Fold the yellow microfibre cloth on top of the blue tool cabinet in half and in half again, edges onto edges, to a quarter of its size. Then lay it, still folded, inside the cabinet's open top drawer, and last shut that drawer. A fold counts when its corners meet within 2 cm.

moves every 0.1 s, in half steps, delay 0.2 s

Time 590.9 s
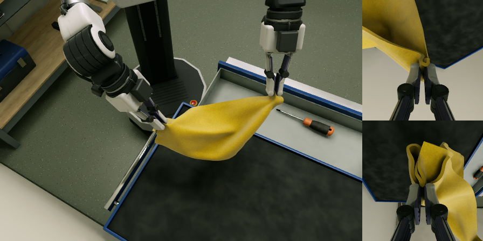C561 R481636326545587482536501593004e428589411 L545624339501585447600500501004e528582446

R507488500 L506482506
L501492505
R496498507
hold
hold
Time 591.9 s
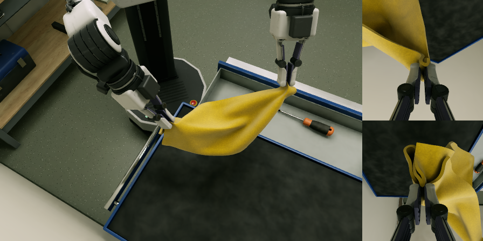C561 R485633324546587481537500593004e430596408 L548618339502584446600500505004e530581447

hold
hold
hold
hold
hold
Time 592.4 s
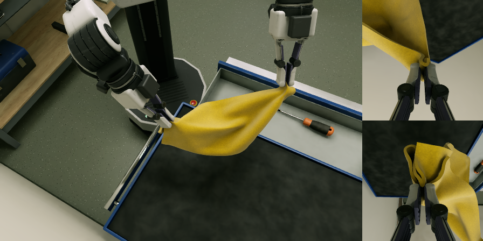C561 R485633325546587481537500593004e430594409 L548618339502584446600500504004e530581447

hold
hold
hold
hold
hold
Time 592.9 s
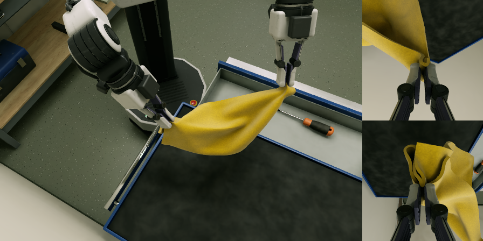C561 R485633325546587481537500593004e430594409 L548618339502584446600500504004e530581447

hold
hold
hold
hold
R497500505 L497502505
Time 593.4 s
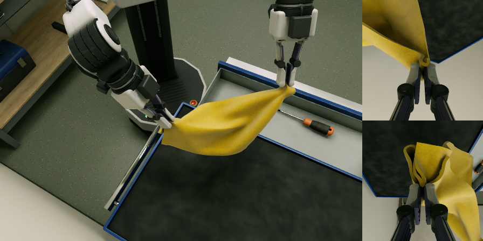C561 R485633325546587481537500593004e430594409 L548618339502584446600500504004e530581447

R497516505500498500500 L499514506
R497534505 L499530509503500499500
R497556505500496500500 L499546511
R496568507502494501500 L498558512505500499500
R495574509502492501500 L498562515
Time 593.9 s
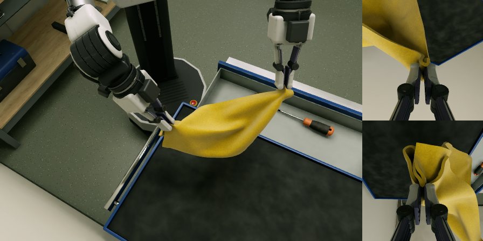C561 R485637325546587482536500593004e430594409 L548622340502585447600500504004e529580447

R496574511501492503500 L497564517505500499500
R495570518499490502500 L494564522504500500500
R494568527499490502500 L492566526506500501500
R491566532499490502500 L490566529506500501500
R491566536501490503500 L489568531507500500500
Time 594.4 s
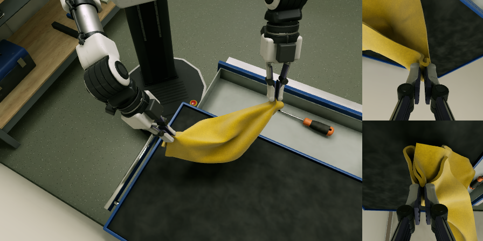C561 R484656327547587486529500596004e430596408 L547638343502587450600500504004e528579448

R492564530501490503500 L489566528
R496566523502490501500 L490566526504498500500
R501560510501490498500 L494562519506498501500
R505552496499492497500 L498556512
R509548484498492496500 L501552505504500500500
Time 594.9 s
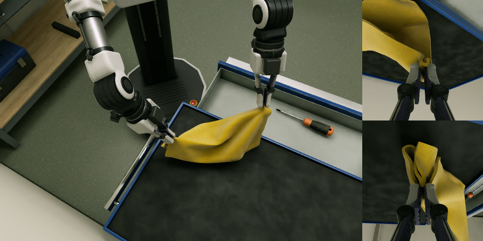C561 R483673333546588491521500598004e431596408 L545655349502589454600500505004e527579448

R509546480499494495500 L503548502504500500500
R510542478499494495500 L503546502504500500500
R508536477499496495500 L504538500503500499500
R507534479497498494500 L505532499503500499500
R505530480498498492500 L506526497
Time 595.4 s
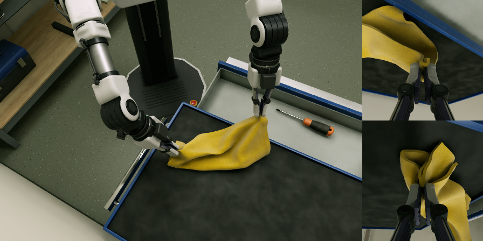C561 R485685328550586493515499599004e431609402 L545668350502591458600500504004e528584444

R503522486 L504522498
R501514491499498495500 L503514499
R499506497
L500500504
hold
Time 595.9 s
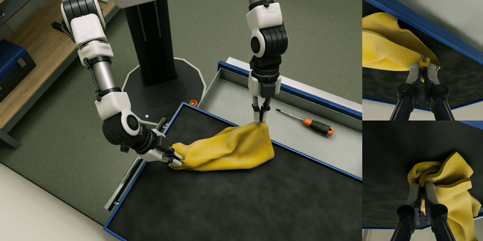C561 R487691323554584493513500599004e431622399 L547674348502591459600500504004e529589441

hold
L499498502
hold
R500498504
L499496502
R500496504
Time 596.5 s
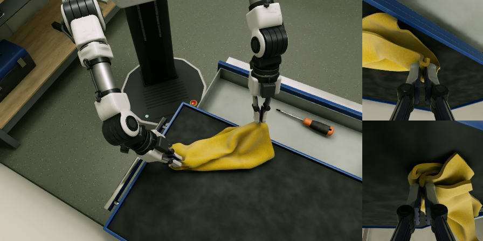C561 R487691323554584493513500599004e430623398 L547674348502591459600500504004e529589441

R500496504
L501498503
hold
hold
hold
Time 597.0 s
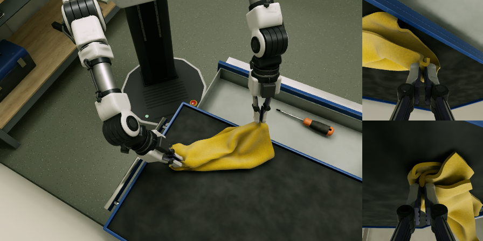C561 R487691323554584493513500599004e430623398 L547674348502591459600500504004e529589441

R499498506500500500510
R499496506500500500516
hold
R497494505500500500504
R497494505
R497490505
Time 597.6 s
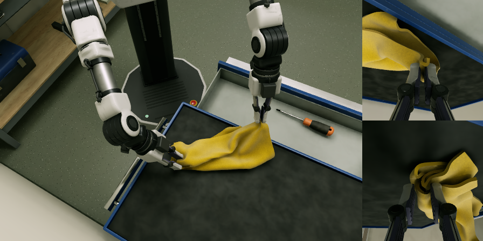C561 R487691323554584493513500599020e430623398 L547674348502591459600500504004e529589441

R494484506
R492476507500500500505
R489466507
R488458509500502500503
R484456512499510502500
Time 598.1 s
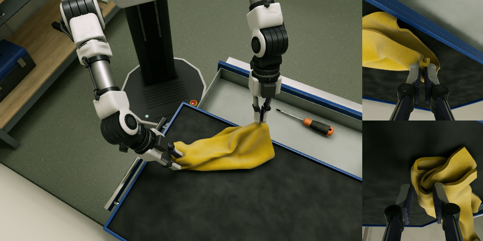C561 R486688323554584493513500599028e430621399 L547674348502591459600500504004e529589441

R480460519501520505505
R478468527504540509500
R475474532506556510504
R476480534505566512500
R479486536505568512500
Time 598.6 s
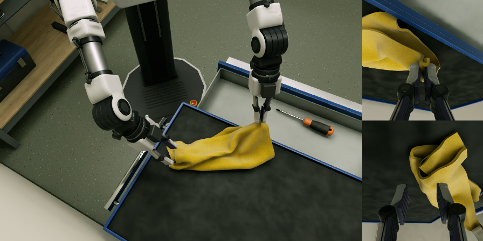C561 R482679325550585487527499596036e429605403 L547674348502591459600500504004e529589441

R488500541506568513500
R496512544508566509500
R501516535508552507500
R501512526504536505500
R501506514502518504500
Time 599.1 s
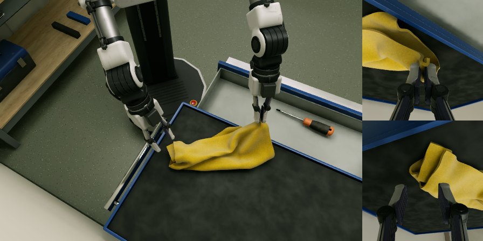C561 R478677334529590468575499566040e437588416 L547674348502591459600500504004e529589441

hold
R498498503
hold
hold
hold
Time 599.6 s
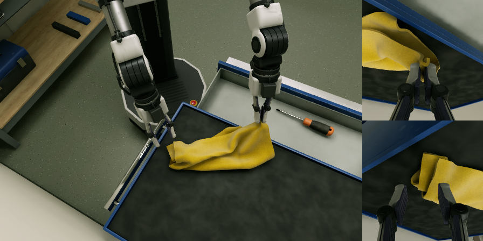C561 R478679337521591465585500552040e441588419 L547674348502591459600500504004e529589441

hold
R499498502
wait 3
R501508498500504500488 L501500503
R503518495500510500469 L505502503
R504528493500514500500 L510502503
R505530491498516499476 L513504505
R504532493498514499500 L513504505
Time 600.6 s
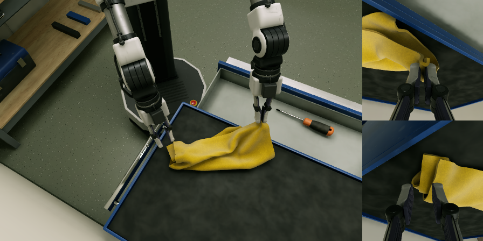C561 R479682336520592465587500549013e442589418 L548675348502591459600500504004e530590441

R502528497498510499500 L513504505
R500526500 L513504505
R499522502 L513504505
R498516503500500500500 L511504504
R498510503
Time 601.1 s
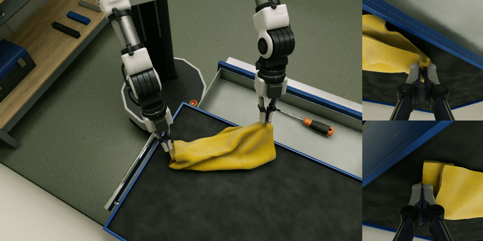C561 R480689334517591463591500541000e444595415 L551676349502591459600500504004e533590441

R499504502 L501500503
L498498503
hold
hold
hold
R498502503
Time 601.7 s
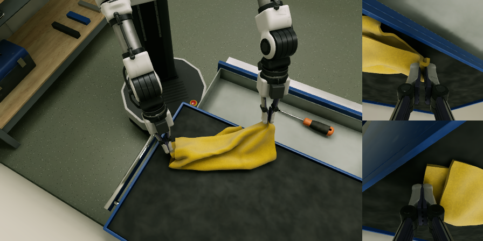C561 R480692334517591463591500541000e444597415 L553677349502591459600500504004e534591441

R498508503
R498512503
R497510501
R497510501
R498510503
R498512503
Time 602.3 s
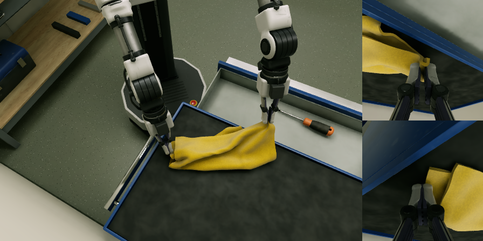C561 R480694334517591463591500541000e444598414 L553677349502591459600500504004e534591441

R498510503
hold
R498498503
hold
hold
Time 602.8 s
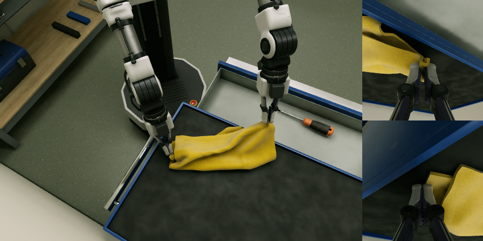C561 R480696334517591462591500541000e444599413 L553676349502591459600500504004e534591441

hold
hold
hold
R495500497 L502498504
R490500494 L504498505
R485498489 L508498507
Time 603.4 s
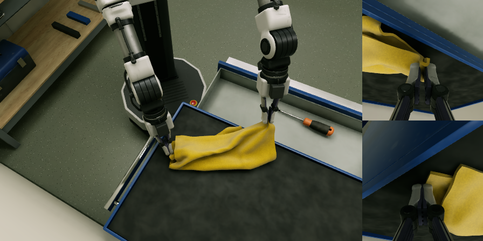C561 R480695334517591463591500541000e444599413 L553677349502591459600500504004e534591441

R482500487 L509498508
R480500486 L513498510
R482500487 L514498508
R485498489 L510498506
R491500492 L504498505
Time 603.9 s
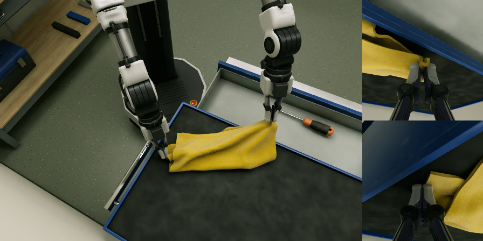C561 R477695331517591463591500541000e442600411 L556677350502591459600500504004e536591441

hold
hold
L499498502
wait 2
R496488502500498500510
R498478503500498500511
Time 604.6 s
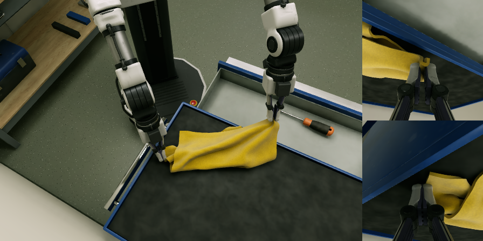C561 R475695329517591463591500541000e440601410 L557677351502591459600500504004e537590442

R500466504
R505460507502498501520 L498496503
R518458517505486503500 L495496504
R531464530508474507528 L492498502
R541470537509466508500 L488498500
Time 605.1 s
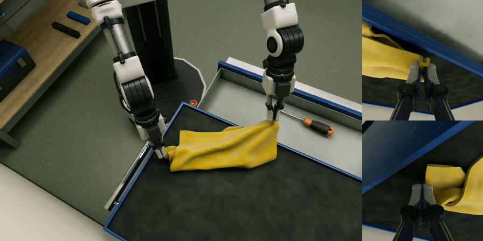C561 R476689330517592464590500543000e440597412 L557677351502591459600500504004e537590442

R544474539512464507506 L488498500
R543486538512466507500 L487498502
R539498536512472507500 L487498502
R532512532510480506500 L487498502
R527522529508486507500 L487498502
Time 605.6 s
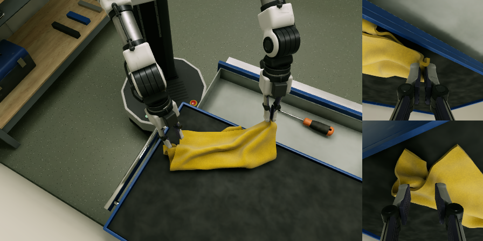C561 R486683338519595477575501566032e444596415 L554677350502591459600500504004e535590441

R524526527506488506500 L487498502
R522524526504490505500 L490498501
R516518521505492503500 L492498502
R510512515 L492498502
R504506509502498501500
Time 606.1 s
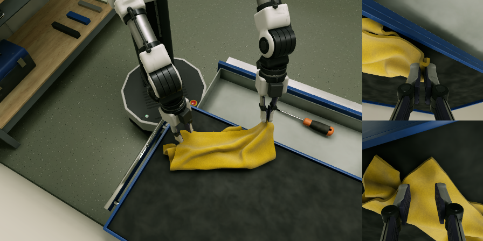C561 R493689345516598485567501574032e449601416 L552677350502591459600500504004e533590441

hold
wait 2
R497500501
R497506501
R497510501
R498512503
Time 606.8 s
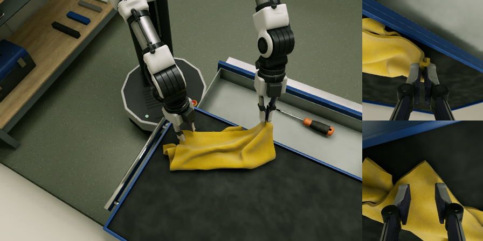C561 R494690346515598486566500575032e450602416 L551677350502591459600500504004e533590441

R498510503
R498510503
R498510503
R498512503
R498512503
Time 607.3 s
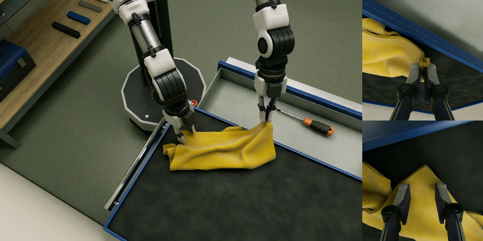C561 R494693346515598486566500575032e451604415 L551677350502591459600500504004e533590441

R497510501
R496510502
R496498502
hold
hold
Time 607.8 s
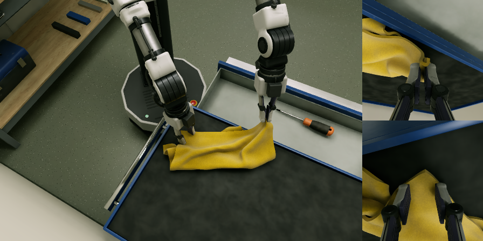C561 R494696346515598486566500575032e451606415 L551677350502591459600500504004e533590441

hold
hold
hold
R498500503500500500491
hold
R498502503500500500490
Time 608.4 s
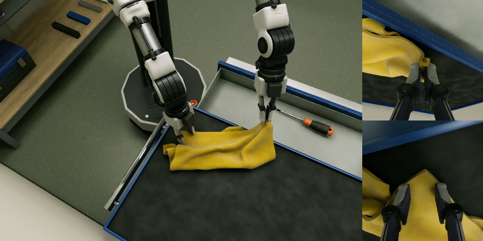C561 R494695346515598486566500575032e451606415 L551677350502591459600500504004e533590441

R498502503500500500490
R499502502500500500490
R499504502500500500493
hold
hold
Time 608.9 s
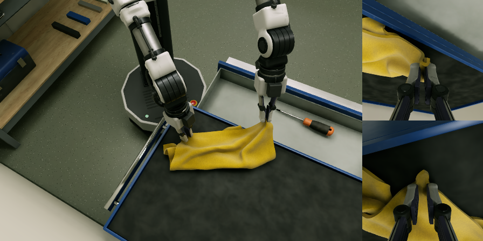C561 R494696346515598486566500575009e451606415 L551677350502591459600500504004e533590441

R497486498
R496470495502500501500
R496456491503500502500
R498456492503500502500
R498470496
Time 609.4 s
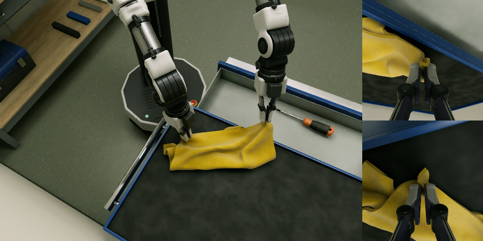C561 R494692345514598487566500575005e450605415 L551677350502591459600500504004e533590441

hold
hold
hold
hold
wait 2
R496498502
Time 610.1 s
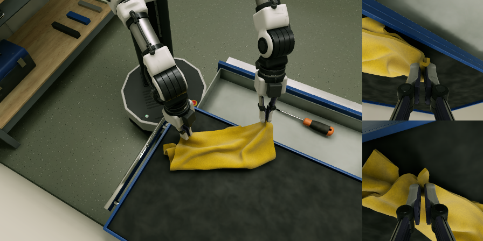C561 R494688344514598488566500575005e449605414 L551677350502591459600500504004e533590441

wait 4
R494478499 L498484496
R491454492498500496500 L497470489498502499500
R486428485496500495500 L496454484497504501500
R484418484494500494500 L495446481497506501500
R482410483494498494500 L494440478497506501500
R484408484495498493500 L497438477497506501500
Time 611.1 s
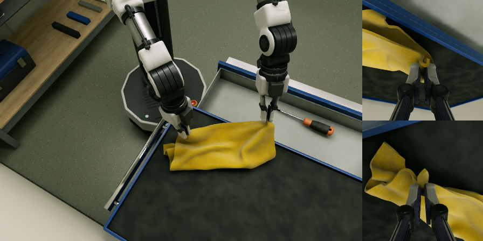C561 R493680341515598487566500575005e448601415 L551672348501591458600500503004e532589441

R485406489495500493500 L497434482497504501500
R488408498495502493500 L499428490497506501500
R491404508496504491500 L501420498496506500500
R492406518497506489500 L503414506496506500500
R494406527500506488500 L503412511496508500500
